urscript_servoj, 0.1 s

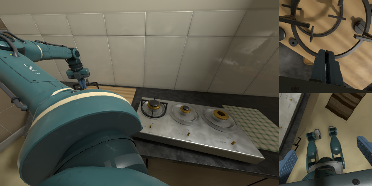R joints 140 21 -97 70 -48 115 -124, 402 -107 479, 0 0 -100, 0 -100 0, 110. L joints 53 134 -84 76 120 -76 16, 18 729 176, 0 0 -100, 97 -23 0, 4. Torso joints 407. Base. Head 60 34. Camera 73 77 494, 41 72 -56, 87 -50 0
servoj([2.4463, 0.3631, -1.6963, 1.2277, -0.8310, 2.0049, -2.1595]) # right
rq_move(0) # right
servoj([0.9250, 2.3468, -1.4721, 1.3340, 2.0978, -1.3283, 0.2810]) # left
rq_move(245) # left
set_torso([0.407])
set_base([0.000, 0.000, 0.0000])
set_head([1.0508, 0.5991])

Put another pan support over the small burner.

servoj([2.4446, 0.3679, -1.6968, 1.2365, -0.8313, 2.0001, -2.1572]) # right
servoj([0.8619, 2.3706, -1.3796, 1.4381, 2.1132, -1.3307, 0.3721]) # left
rq_move(255) # left
set_torso([0.409])
